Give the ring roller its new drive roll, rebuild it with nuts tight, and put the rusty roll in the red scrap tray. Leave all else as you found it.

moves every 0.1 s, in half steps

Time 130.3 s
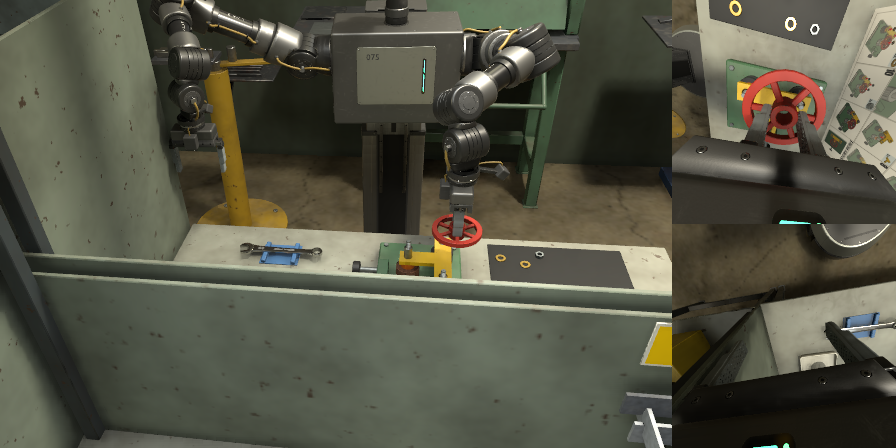C537 R399704588500600500600500493110e385610643 L562703512500600500486500401036e600619560

L625500463e567502502
L627504464e560506504
L626508461e549510503
L621518463e542520500
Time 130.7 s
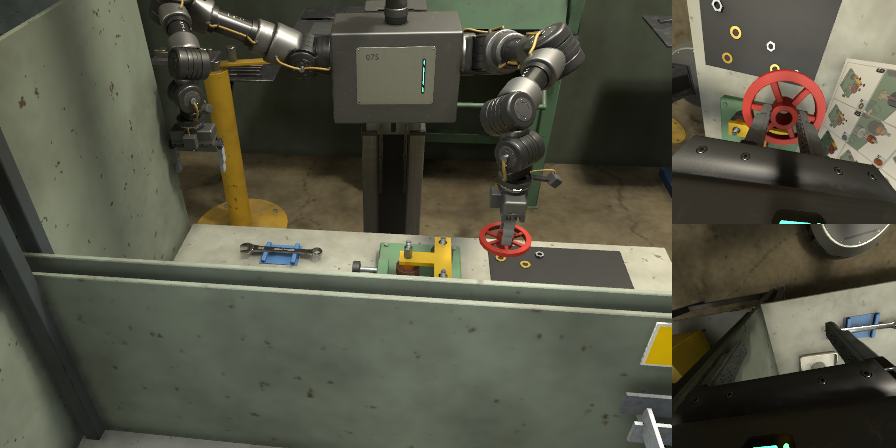C537 R399704588500600500600500493110e385610643 L587704504500600500486500401036e613620560

L613528464e535528496
L600550469e531550490
L585572473e523570484
L565600479e517592482
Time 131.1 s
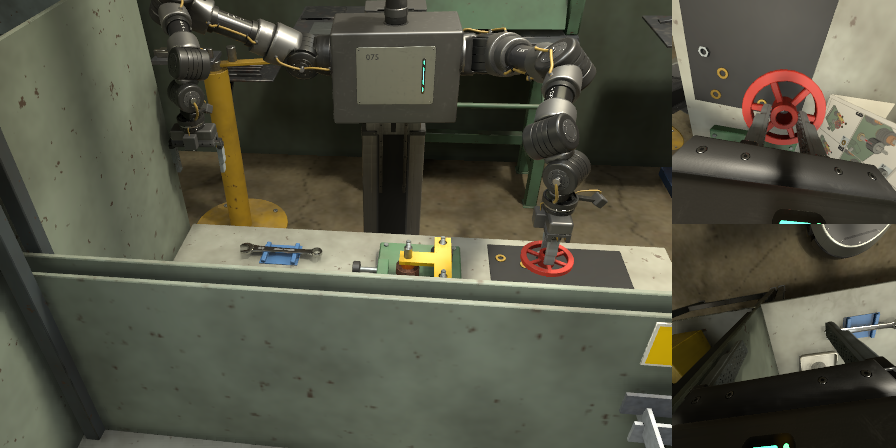C537 R399704588500600500600500493110e385610643 L609715498500600500486500401036e619631559

L547612484e508596484
L526610492e494592489
L514598498e492580494
L502572501e493556497
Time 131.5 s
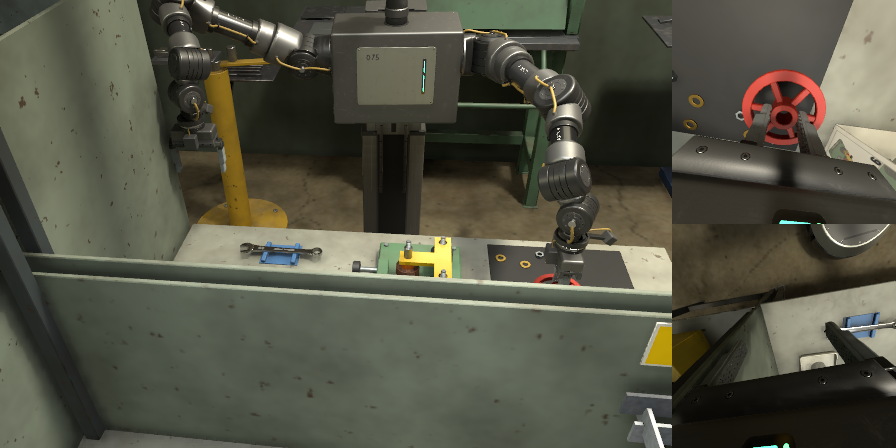C537 R399704588500600500600500493110e385610643 L616737495500600500486500401036e619649556

L497552503e493538497
L496528500e492522498
L498512499e493512497
L498504499e496506500
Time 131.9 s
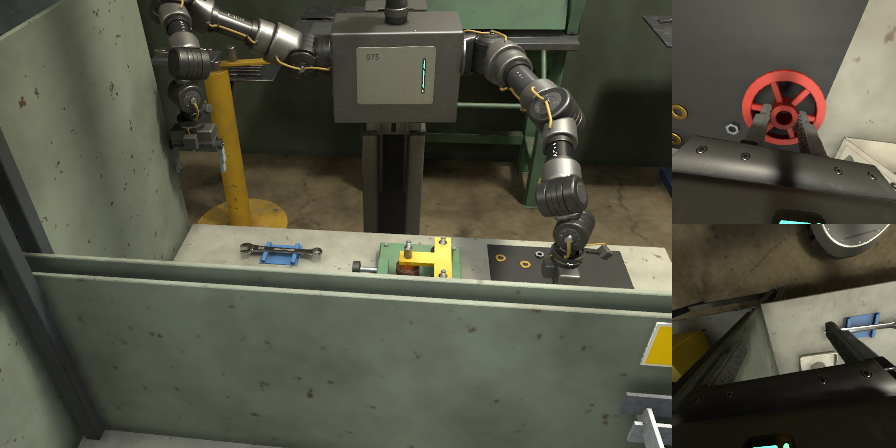C537 R399704588500600500600500493110e385610643 L616745495500600500486500401036e618656555

L497504501e498502499
hold
hold
hold
L499500502500500500516
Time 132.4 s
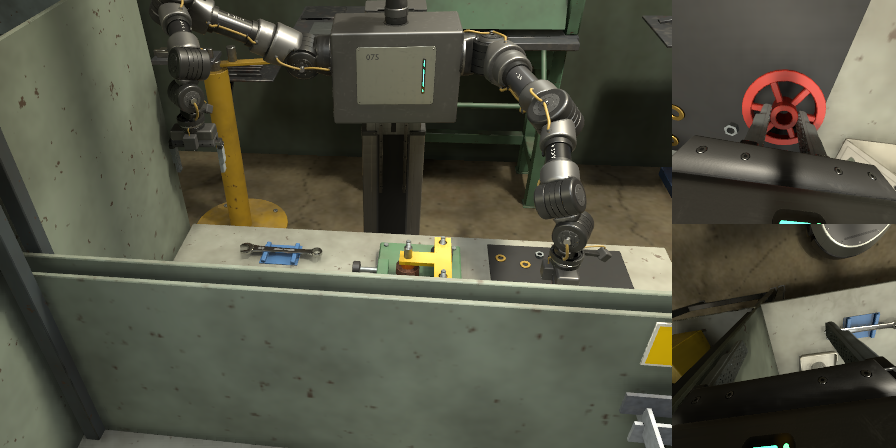C537 R399704588500600500600500493110e385610643 L616746495500600500486500401036e617656555

hold
hold
hold
hold
hold
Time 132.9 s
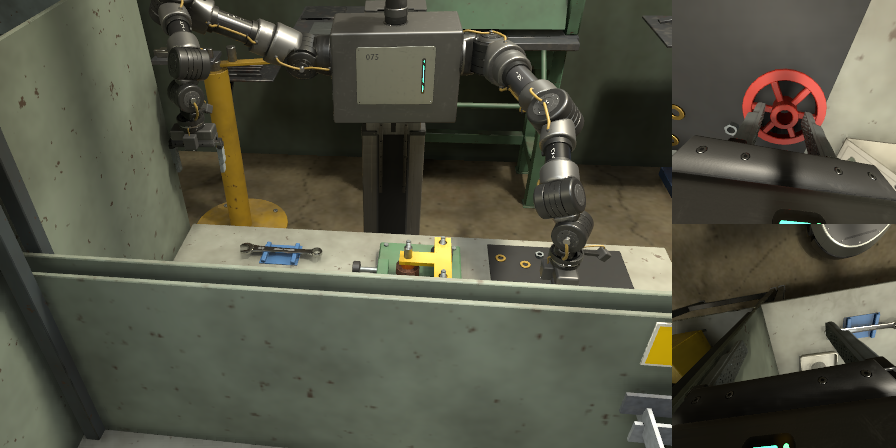C537 R399704588500600500600500493110e385610643 L616747495500600500486500401052e617656555

L502498501
L503492499
L501482498500500500504
L498468499
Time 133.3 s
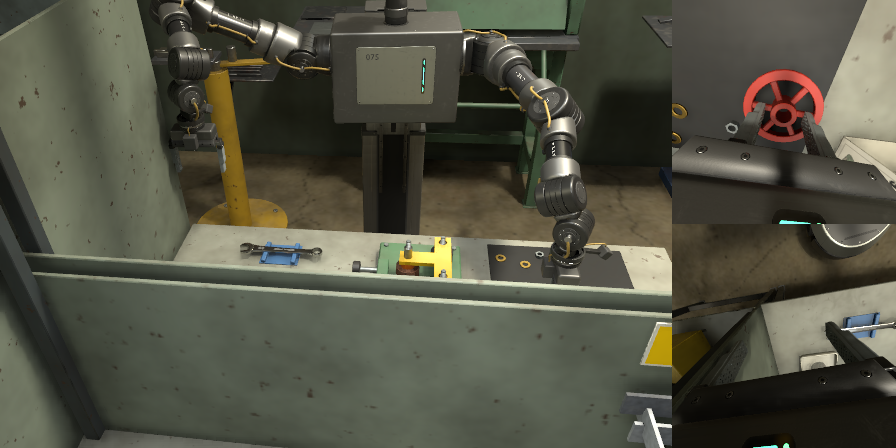C537 R399704588500600500600500493110e385610643 L616744495500600500486500401052e617655555

L495448502
L488424503
L472406509
L450400518
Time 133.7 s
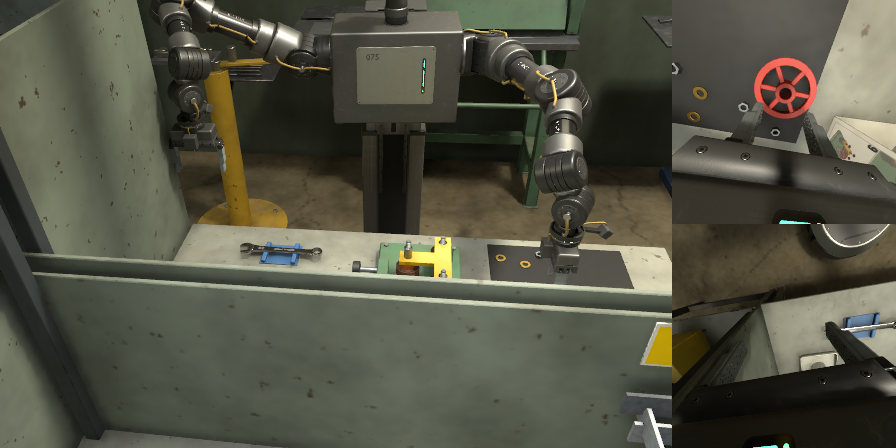C537 R399704588500600500600500493110e385610643 L612728496500600499486500401056e620645556

L427414528
L409440535
L394464539e479458503
L388484543e469464501
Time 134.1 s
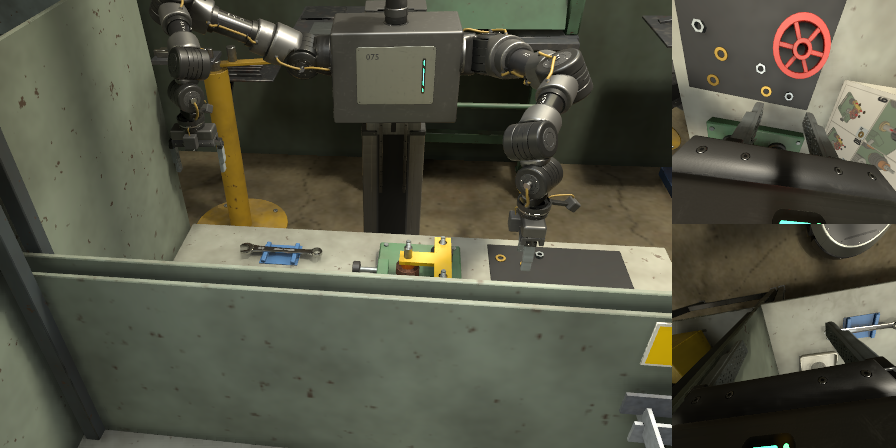C537 R399704588500600500600500493110e385610643 L593717503500600499486499401056e619634558

L387496544e461478498
L383498543e454492494
L380500541e438486496
L380500541e427488495
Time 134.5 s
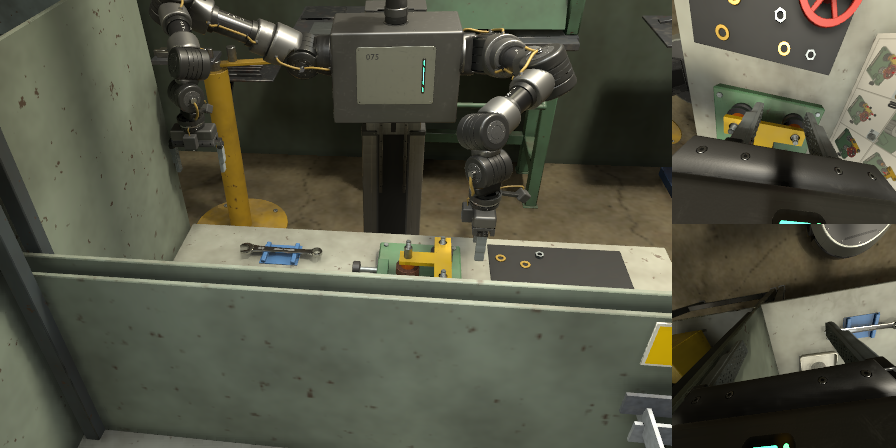C537 R399704588500600500600500493110e385610643 L568717512501600500486500401056e609630557

L380506541e423498495
L383512538e423512495
L404532531e432524495
L441554517
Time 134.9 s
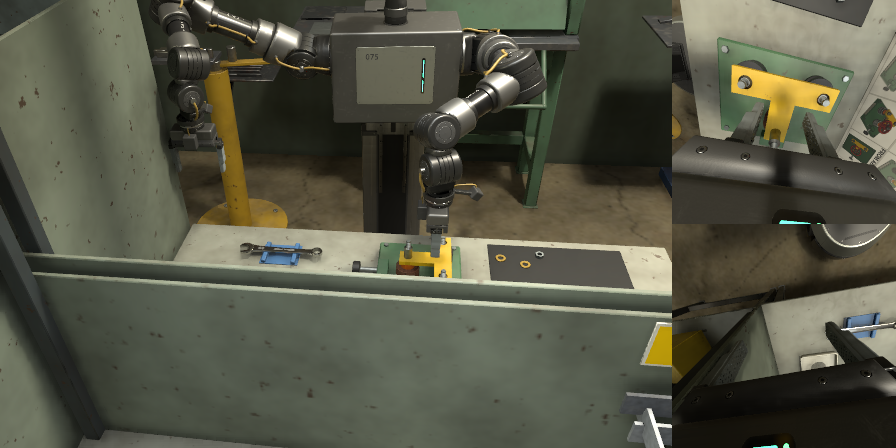C537 R399704588500600500600500493110e385610643 L547721519501600500486500401056e593632556

L476560504
L495550502
L502530501
L501516503
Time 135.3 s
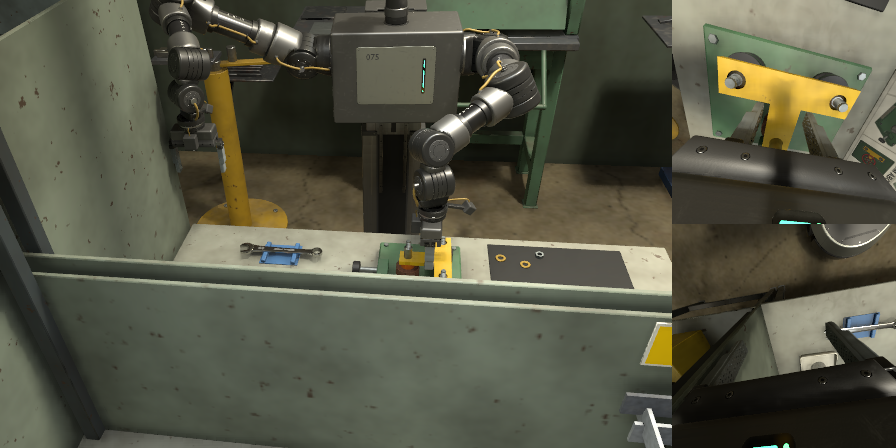C537 R399704588500600500600500493110e385610643 L545730519500600500486500401056e590638555

L499510502
L500508500
L503506499500500500460
L502502501500500500460
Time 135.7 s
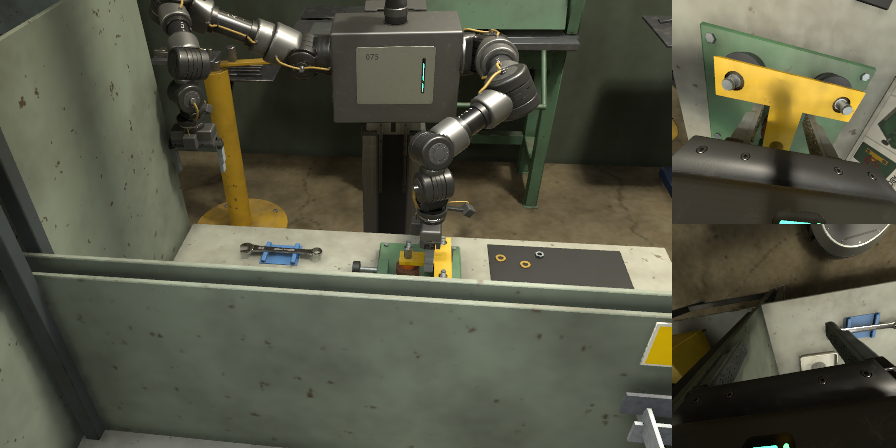C537 R399704588500600500600500493110e385610643 L545732520500600500486500401056e590640555

L502500501500500500460
L500498500500500500460
L500500500500500500460
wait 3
L500482500
